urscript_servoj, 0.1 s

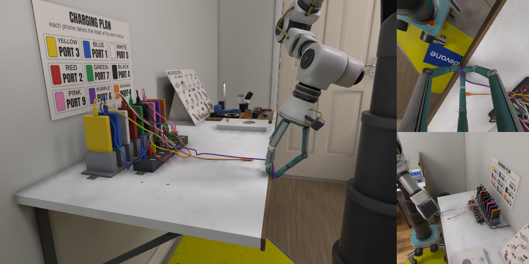R joints 38 44 -125 127 -6 -81 116, 229 -110 12, 33 -1 -94, 94 0 33, 7, tips 0 -17 202, 6 3 199, -5 3 200. Torso joints 515. Base. Camera 214 562 286, 30 -92 -25, -95 -30 -2
servoj([0.6605, 0.7638, -2.1744, 2.2169, -0.1117, -1.4120, 2.0161])
rq_move(245)
set_thumb([0.000, -0.017, 0.202])
set_index([0.006, 0.003, 0.199])
set_middle([-0.005, 0.003, 0.200])
set_torso([0.515])
set_base([0.000, 0.000, 0.0000])

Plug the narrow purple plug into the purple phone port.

servoj([0.6409, 0.7696, -2.1573, 2.2111, -0.1379, -1.4131, 2.0088])
rq_move(255)
set_thumb([0.000, -0.013, 0.199])
set_index([0.005, 0.003, 0.200])
set_middle([-0.005, 0.004, 0.199])
set_torso([0.514])
